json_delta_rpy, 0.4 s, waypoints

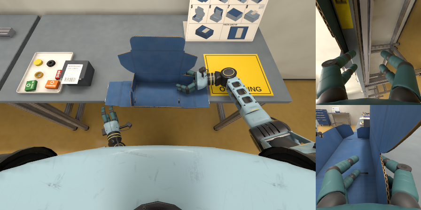R 489 -109 850, 8 95 -30, 100 -7 3, 40, tips 19 -28 131, 19 28 131, -19 28 131, -19 -28 131. L 359 253 774, 92 35 -19, -20 0 -98, 54, tips 19 35 131, 19 -35 131, -19 -35 131, -19 35 131. Base. Head 0 66. Camera 109 0 1419, 41 0 -91, 0 -100 0

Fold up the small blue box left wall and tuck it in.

{"right": {"position": {"x": -0.6, "y": 0.1, "z": -8.4}, "rotation": {"roll": -0.5, "pitch": -0.9, "yaw": -0.3}, "grip": 0.22, "thumb": {"thumb_x": 0.0, "thumb_y": 0.1, "thumb_z": 0.0}, "index": {"index_x": 0.0, "index_y": -6.7, "index_z": -1.5}, "middle": {"middle_x": 0.0, "middle_y": -0.9, "middle_z": -0.2}, "ring": {"ring_x": 0.0, "ring_y": -1.7, "ring_z": 0.8}}, "left": {"position": {"x": 3.0, "y": 0.3, "z": 0.1}, "rotation": {"roll": 0.1, "pitch": 0.2, "yaw": 0.2}, "thumb": {"thumb_x": 0.0, "thumb_y": -0.1, "thumb_z": 0.0}, "index": {"index_x": 0.0, "index_y": -0.2, "index_z": 0.0}, "middle": {"middle_x": 0.0, "middle_y": 0.4, "middle_z": -0.1}, "ring": {"ring_x": 0.0, "ring_y": -0.5, "ring_z": -0.1}}, "base": {"forward": 0.1, "left": -0.1, "turn_left": 0.0}}
